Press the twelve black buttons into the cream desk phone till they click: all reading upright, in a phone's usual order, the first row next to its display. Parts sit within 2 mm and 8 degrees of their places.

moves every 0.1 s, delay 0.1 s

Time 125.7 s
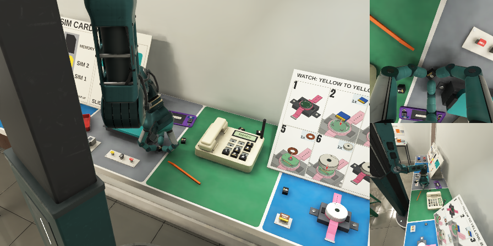C537 R477681455500600500418500558020t500481636i516509636m485509636e464604402

Rt500503500i496498500m504498500
Rt500499500i499500500m501500500
Rt500501498i497498497m503498497
Rt500503497i494496495m506496495
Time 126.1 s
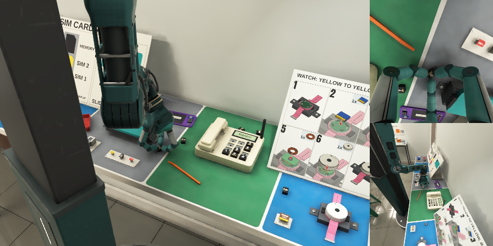C537 R477680454500600500418500558017t500483637i514508637m486508637e464604401

Rt500505496i492495494m508495494
Rt500505497
hold
hold
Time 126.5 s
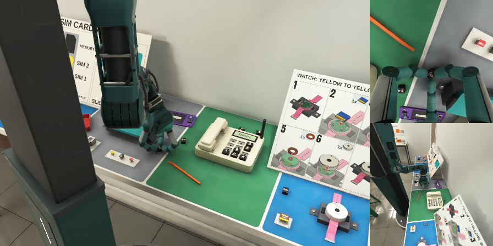C537 R477681454500600500418500558017t500483636i514508636m486508637e464604401

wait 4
R500498500
R501493500
R505482498501502499500
R512470496502505499500
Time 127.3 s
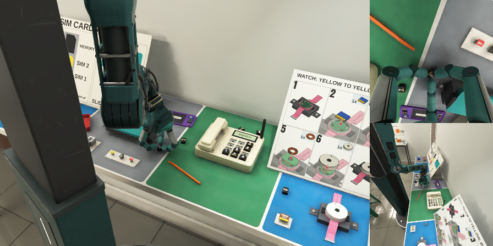C537 R477679455500600500418500558017t500483636i514508636m486508637e464604401

R524461493504511498500
R537458491505517497500
R551464490505523496500
R560473489504527496500
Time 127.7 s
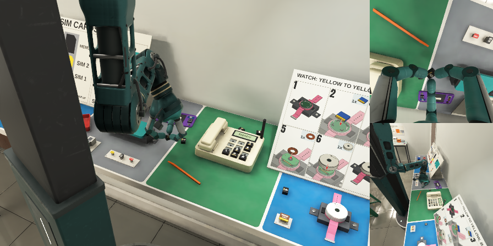C537 R487665452503600505428498569017t500483636i514508636m486508637e461603396

R565485488502530497500
R567494487501530499500
R568501487500530500500
R566505488499529501500
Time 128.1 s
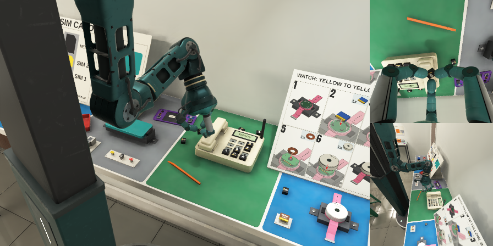C537 R512657447508599508461496592017t500483636i514508636m486508637e460604407

R560512488497527503500
R552518489496523506500
R539522491497516506500
R524522495498510504500
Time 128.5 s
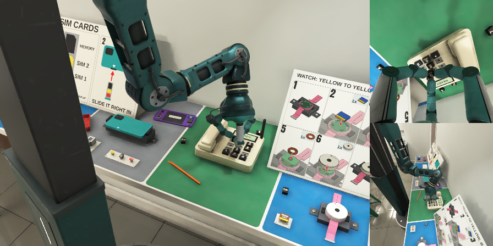C537 R537662442504600502498498600017t500483636i514508636m486508637e479602422

R510516497498505502500
R503508499
R500503500
R500501500
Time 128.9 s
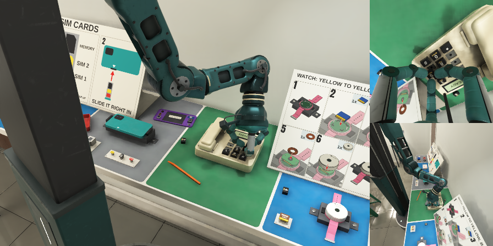C537 R543669440499600500507500600016t500483636i514508636m486508637e488599425

hold
hold
R500501500
R499503500500500499500
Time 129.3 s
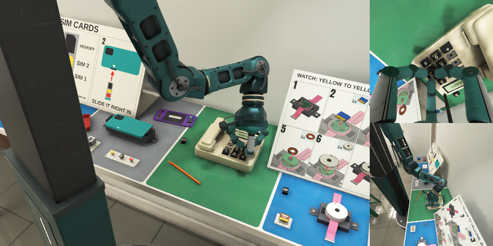C537 R543669440500600500507500600016t500483636i514508636m486508637e488599425

R498504500
R498504500501500498500
R499504500
R500503500i493496496
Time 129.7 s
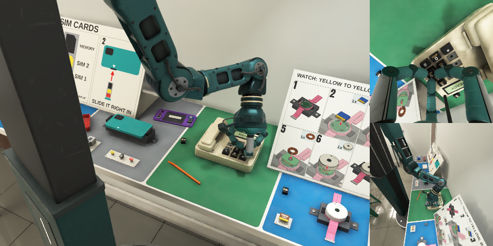C537 R543670440501600500507500600016t500483636i514508636m486508637e487600425

R500503500
R500503500
R499503500
R500502500
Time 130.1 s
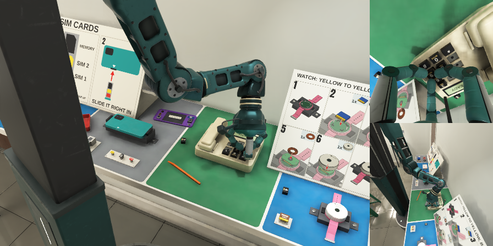C537 R543672440502600501507499600016t500483636i514508637m486508637e487600425

R500502500
R500503500
R500500500
hold
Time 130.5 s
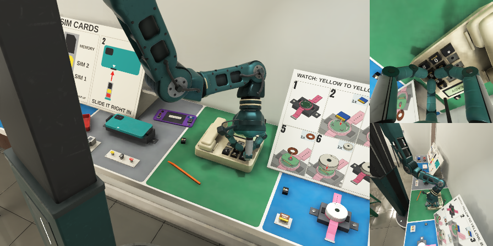C537 R543673440502600501507499600016t500483636i514508636m486508637e487600425

hold
hold
hold
hold
Rt500503498i495497497m506496496
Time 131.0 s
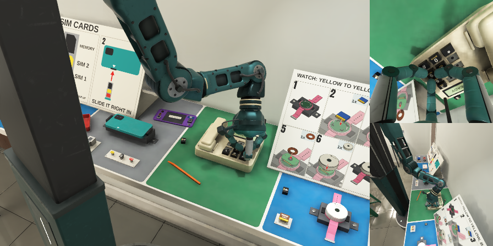C537 R543672440502600501507499600016t500483636i514508637m486508637e487600425

Rt500501499i498499499m502499499
Rt500499500i501500500m499500500
Rt500498500i501501500m499501500
Rt500497500i502501500m498501500
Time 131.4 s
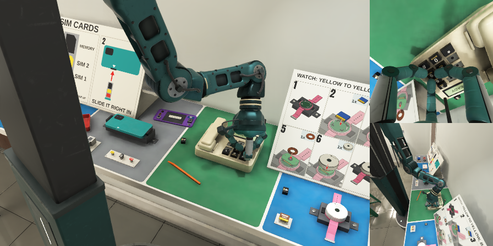C537 R543672440502600501507499600017t500482636i514508637m486508637e487600425

Rt500497500i503502500m497502500
Rt500499500
hold
hold
R500499500
